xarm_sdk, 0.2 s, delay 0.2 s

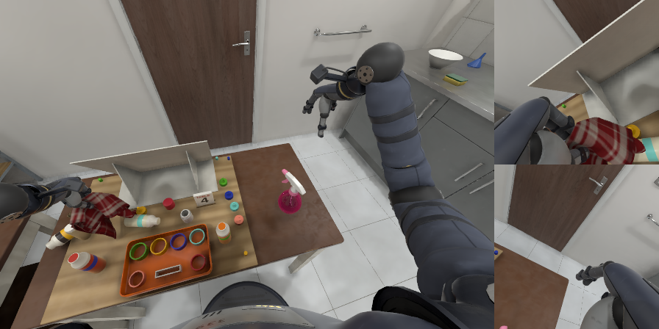R 556 -246 366, -2 8 -100, 100 2 -2, 96, tips 15 -12 123, 23 106 124, 6 106 125, -10 40 67, -22 39 60. L 421 439 216, 0 0 -100, -96 -28 0, 0, tips 17 -37 124, 23 -51 126, 4 -50 126, -13 -47 122, -27 -49 110. Base. Camera 127 -4 701, 63 -6 -77, -9 -100 0
right.set_servo_cartesian([556.0, -246.2, 366.3, -178.7, -4.5, 91.2])
right.set_gripper_position(850)
right.move_thumb(15.1, -12.3, 123.0)
right.move_index(23.3, 105.5, 124.3)
right.move_middle(6.2, 106.2, 125.3)
right.move_ring(-9.7, 39.7, 66.9)
right.move_little(-21.5, 38.8, 59.5)
left.set_servo_cartesian([420.5, 439.1, 215.8, 179.9, 0.0, -73.7])
left.set_gripper_position(0)
left.move_thumb(16.7, -37.4, 124.1)
left.move_index(23.1, -51.5, 125.9)
left.move_middle(4.3, -49.6, 126.4)
left.move_ring(-12.8, -46.6, 121.9)
left.move_little(-27.2, -48.8, 109.6)
base.move(0.0, 0.0, 0.0)

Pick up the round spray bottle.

right.set_servo_cartesian([541.5, -251.6, 302.4, -172.2, -26.7, 94.0])
right.move_thumb(14.9, -11.9, 123.1)
right.move_index(22.6, 105.6, 124.2)
right.move_ring(-9.7, 40.7, 66.2)
right.move_little(-21.4, 38.7, 59.3)
left.set_servo_cartesian([432.0, 409.4, 263.1, 180.0, 0.1, -78.0])
left.move_thumb(17.1, -59.4, 114.8)
left.move_index(19.9, -37.4, 119.8)
left.move_middle(4.9, -40.8, 121.8)
left.move_ring(-12.8, -46.5, 121.8)
left.move_little(-27.0, -49.7, 109.5)
